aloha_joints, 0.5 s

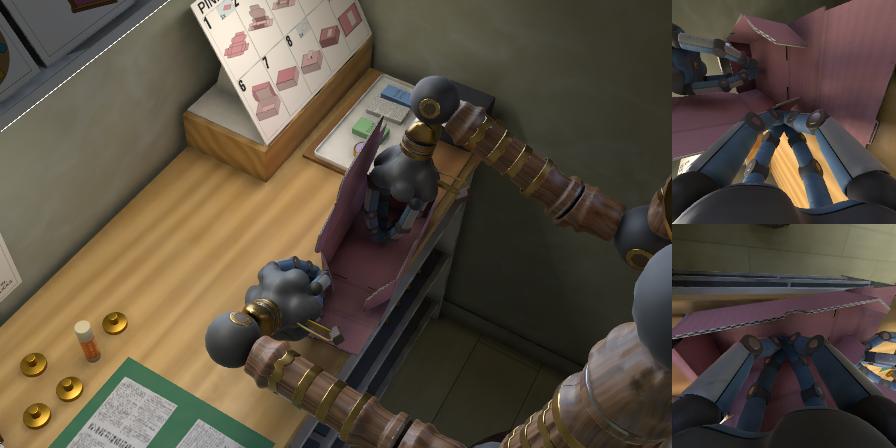R joints 20 2 -23 110 20 -105 -40, 559 -133 838, 7 32 -95, 64 72 29, 3, tips 0 -11 180, 7 0 177, 3 12 181, -7 2 180. L joints 32 8 -33 87 64 -89 -40, 607 31 841, 5 -86 -50, -72 31 -61, 0, tips 0 10 179, 9 0 180, 0 -9 180, -9 0 180. Torso joints 459. Base. Camera 171 737 1983, 32 -56 -77, -85 -53 4
[0.565, 0.145, -0.574, 1.513, 1.122, -1.546, -0.702, 0.00, 0.000, 0.010, 0.179, 0.009, 0.000, 0.180, 0.000, -0.009, 0.180, -0.009, 0.000, 0.180, 0.352, 0.040, -0.403, 1.917, 0.346, -1.841, -0.703, 0.01, 0.000, -0.011, 0.180, 0.007, 0.000, 0.177, 0.003, 0.012, 0.181, -0.007, 0.002, 0.180, 0.459, 0.000, 0.000, 0.000]

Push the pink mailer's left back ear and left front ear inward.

[0.510, 0.095, -0.481, 1.561, 1.087, -1.559, -0.696, 0.00, 0.000, -0.015, 0.163, -0.028, 0.000, 0.152, 0.000, 0.027, 0.153, 0.028, 0.000, 0.153, 0.351, 0.033, -0.403, 1.905, 0.343, -1.829, -0.716, 0.00, 0.000, 0.016, 0.163, -0.024, 0.000, 0.154, 0.000, -0.027, 0.153, 0.027, 0.000, 0.152, 0.459, 0.000, 0.000, 0.000]
